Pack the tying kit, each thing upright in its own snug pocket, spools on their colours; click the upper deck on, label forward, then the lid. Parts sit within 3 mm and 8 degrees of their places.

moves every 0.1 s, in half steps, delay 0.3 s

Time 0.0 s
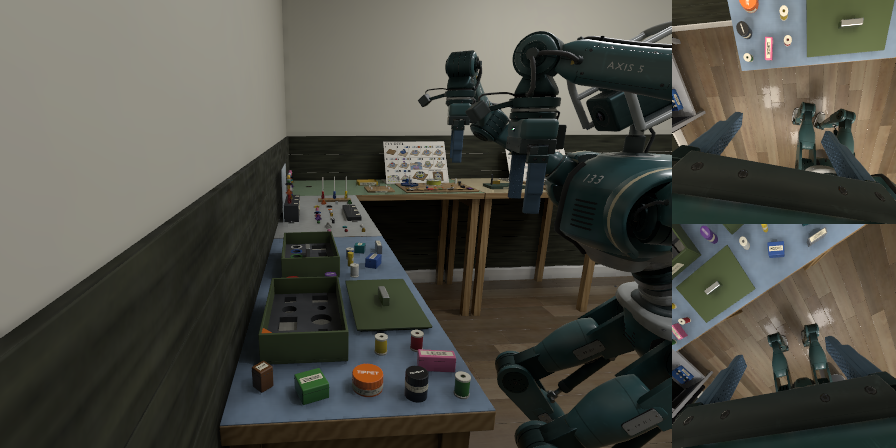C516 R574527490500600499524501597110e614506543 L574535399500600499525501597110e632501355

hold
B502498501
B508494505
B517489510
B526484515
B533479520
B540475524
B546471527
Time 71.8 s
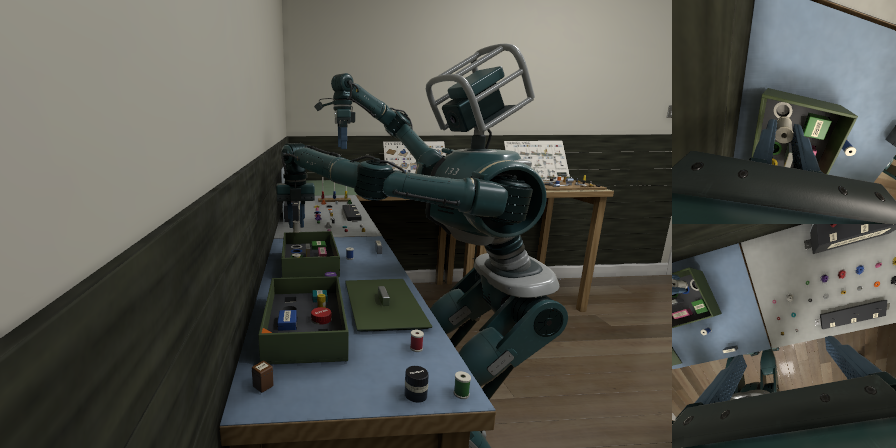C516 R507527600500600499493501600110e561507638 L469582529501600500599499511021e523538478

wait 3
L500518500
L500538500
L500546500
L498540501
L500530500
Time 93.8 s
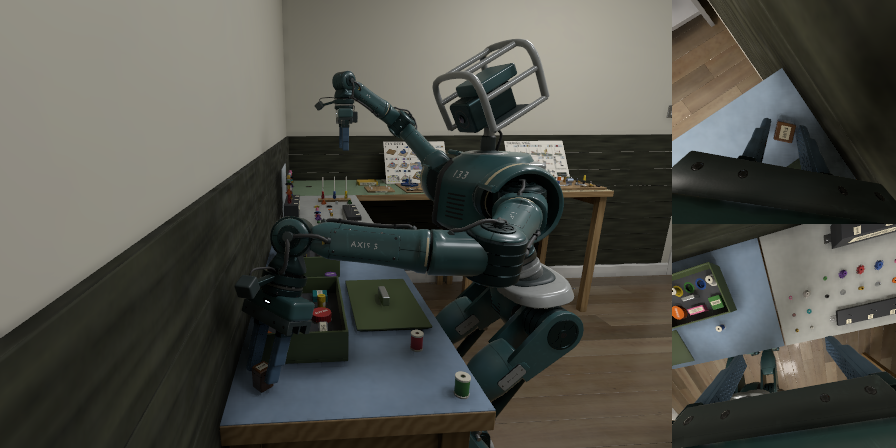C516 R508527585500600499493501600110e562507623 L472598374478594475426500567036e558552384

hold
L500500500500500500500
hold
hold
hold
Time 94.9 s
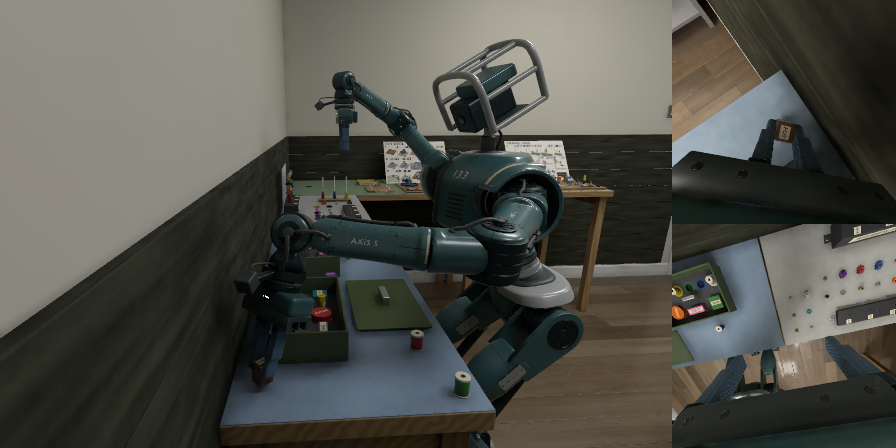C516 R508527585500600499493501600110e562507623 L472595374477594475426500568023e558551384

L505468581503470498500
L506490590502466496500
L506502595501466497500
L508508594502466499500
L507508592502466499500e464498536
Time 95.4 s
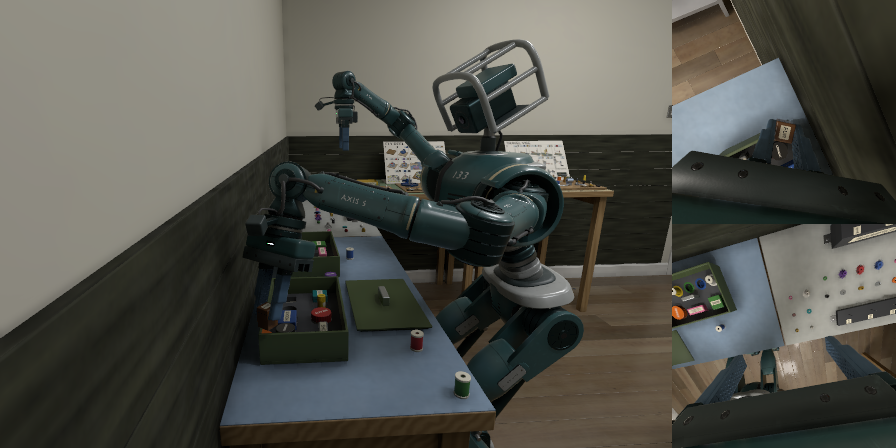C516 R508527585500600499493501600110e562507622 L472579389483595473415499552023e553545387

Re501498502 L506506595500466500500e459492541
L506504595499466498500e462482545
L508506594500466500500e462464549
L507508589497466499500e467462550
L507504580497468499500e470460554
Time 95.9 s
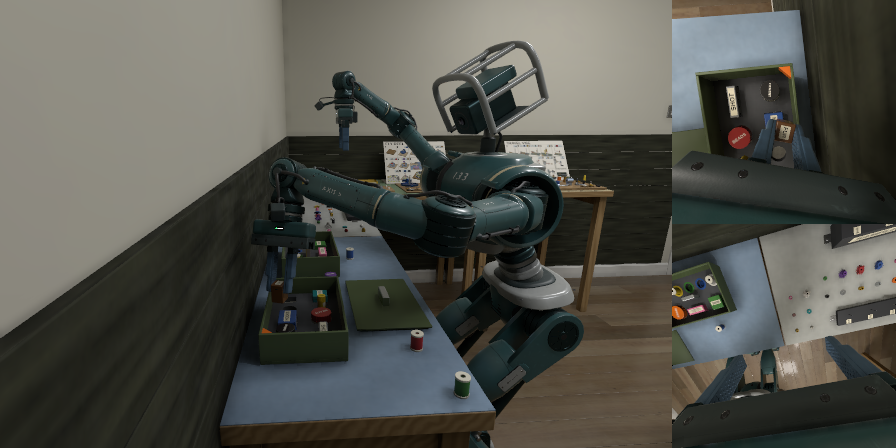C516 R508526585500600499493501600110e562507622 L473580415493595469403500523023e543545397

L505504570498474501500e477464547
L503504547498482501500e486476534
L502500529498490501500e492486521
L501500513500494500500e498494508
hold
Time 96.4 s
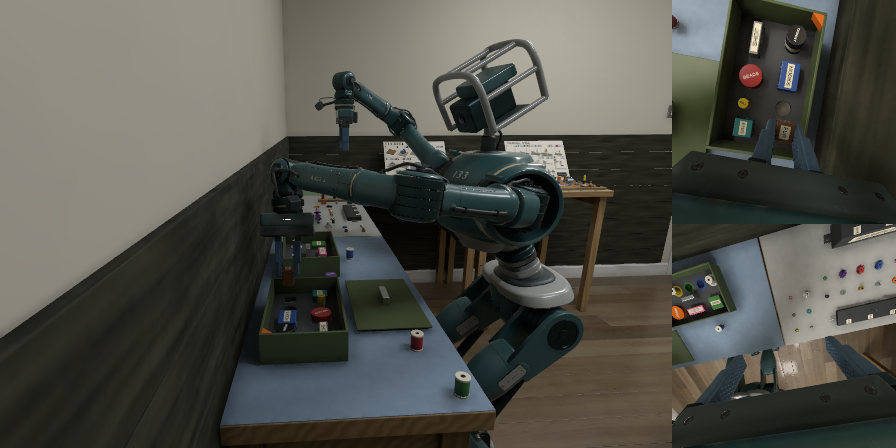C516 R508527585500600499493501600110e562507622 L475582437502594466400501496023e534535410

hold
hold
L500500500
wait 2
L500518500
L499538503
L499544503
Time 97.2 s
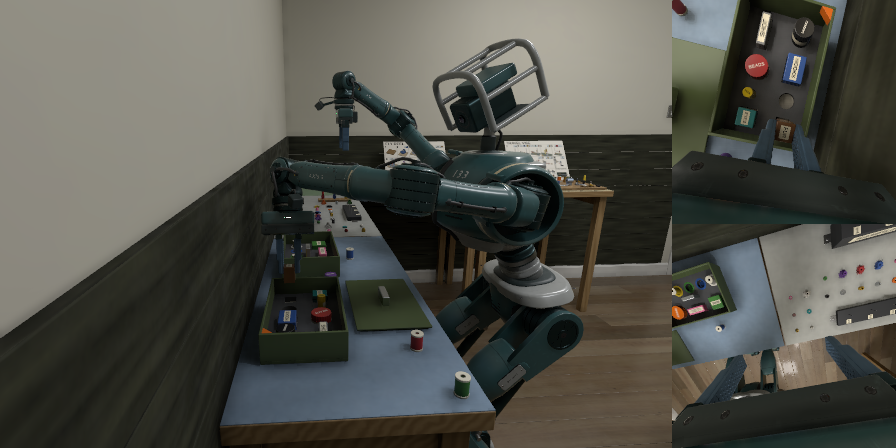C516 R508527585500600499493501600110e562507623 L475582439504594466400501492023e533533413

L499540503
L500530500
L499518498501500502500
L500512500
L500510500
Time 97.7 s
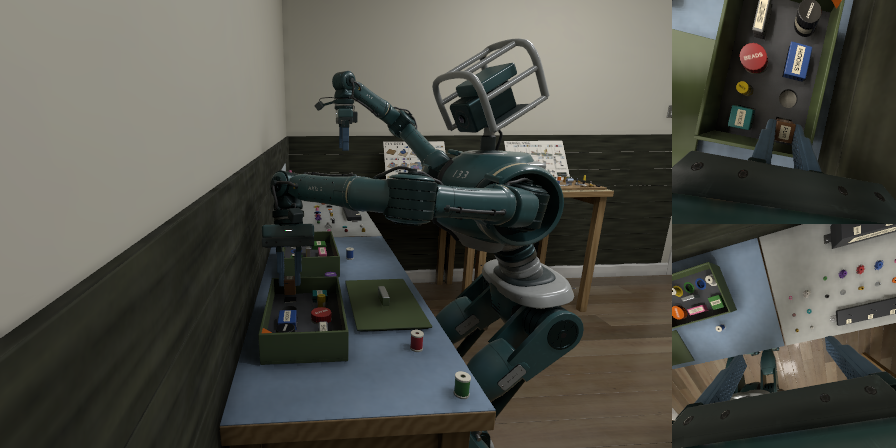C516 R508527585500600499493501600110e562507623 L475591440504594466400501492023e532537413

L500508500
hold
hold
hold
hold
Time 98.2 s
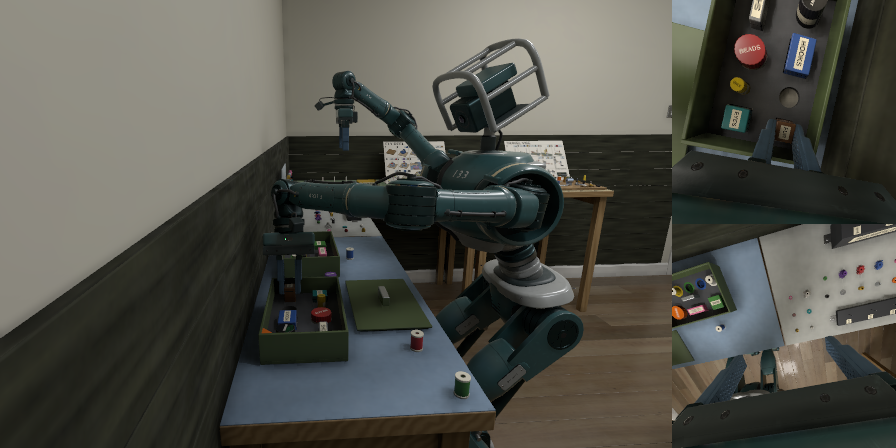C516 R508527585500600499493501600110e562507623 L475594440503594466400500492023e532539413

L500506500
L500512500500500500515
L500510500500500500507
L500504500
hold
L500496500
L500472500
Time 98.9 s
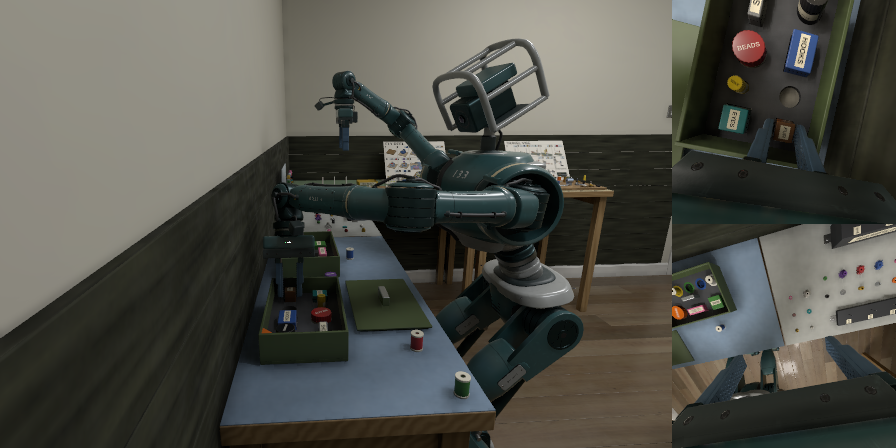C516 R508527585500600499493501600110e562507623 L475596440503594466400500492030e532540413

L505446497e509470495
L527434483503502501500e523462472
L552438466507502500506
L576462449513502499500
L595490437516502500500
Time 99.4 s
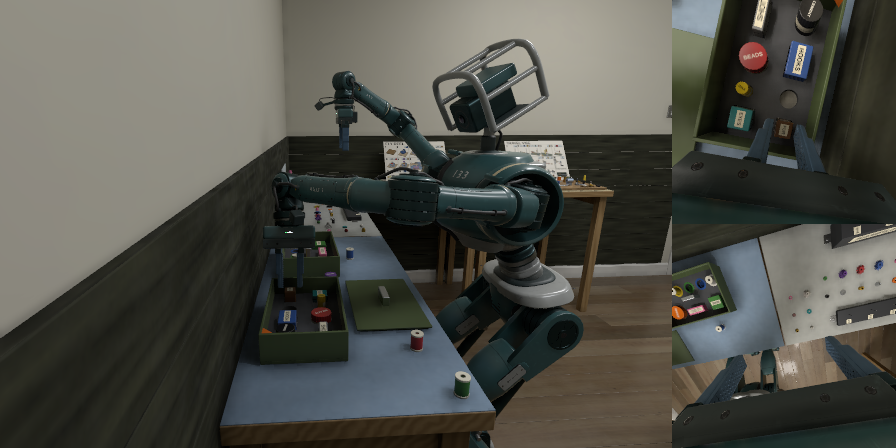C516 R508527585500600499493501600110e562507623 L476588439503594467400500492030e533537412

L602508433518502499500
L603516435518502499500
L603520435518502499500e615526420
L605520434518502499500e626528430
L605520434516502500500e633530445
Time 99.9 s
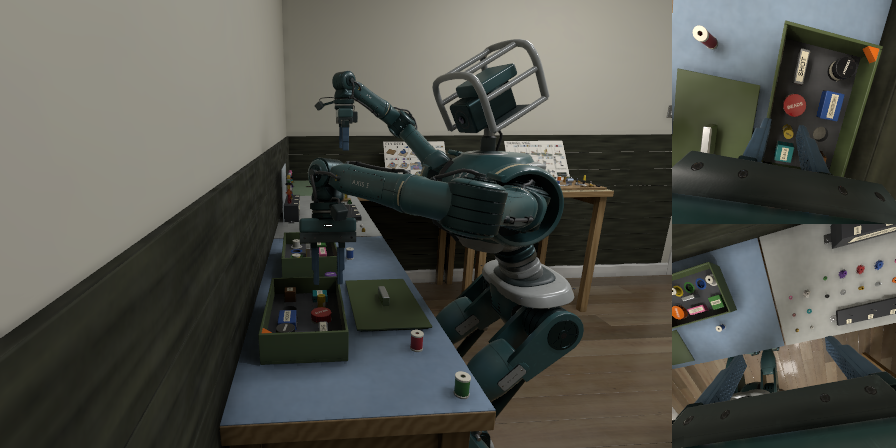C516 R508527585500600499493501600110e562507622 L499583425501598479400500495036e551535390

L600522434516502500500
L589520443515502498500
L576518451513502499500
L552516466509500499500
L532514480
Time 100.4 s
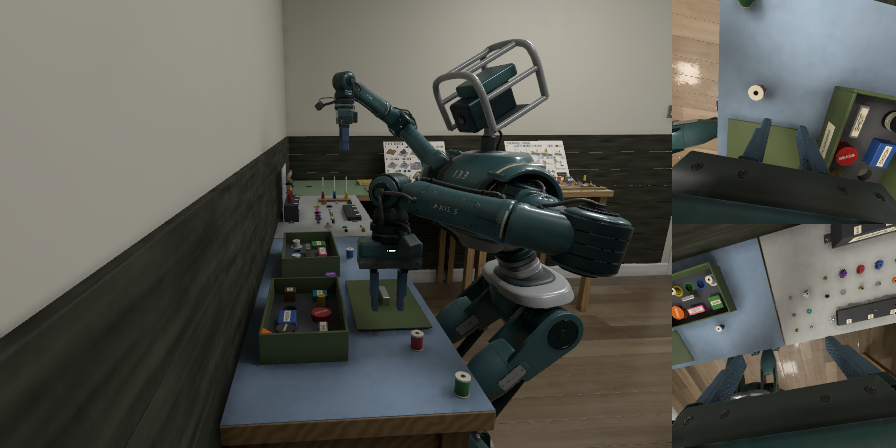C516 R508527585500600499493501600110e562507623 L526588407500600494400499497036e586544373

L514508492502500499500
hold
hold
hold
hold
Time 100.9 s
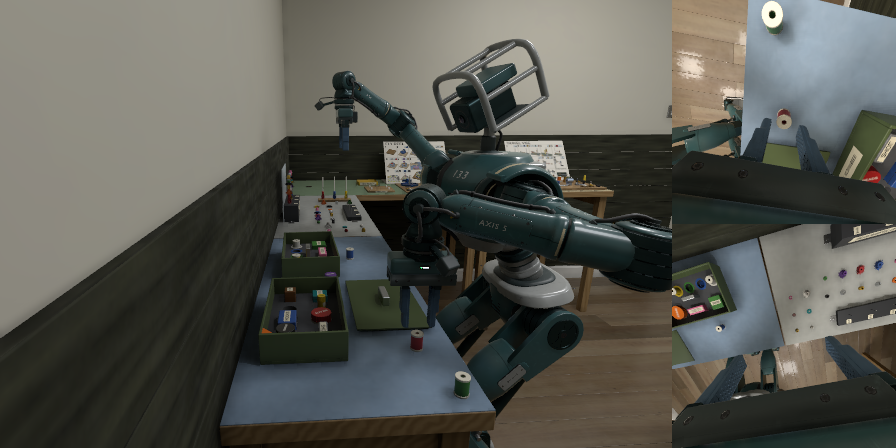C516 R508527585500600499493501600110e562507622 L536591401500600500400500497036e604548372

L502522499
L501542497
L499542498
L500528500
L501514502
L500504500500500500476
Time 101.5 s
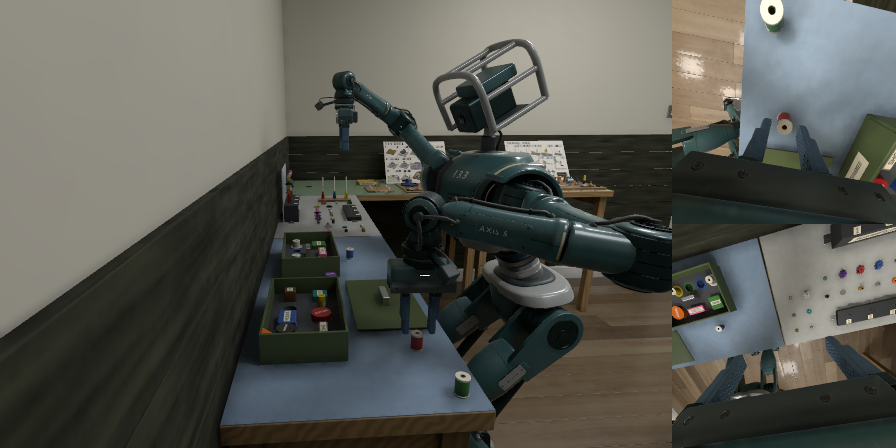C516 R508527585500600499493501600110e562507622 L537596401500600500400500497036e605549372

hold
hold
hold
hold
hold
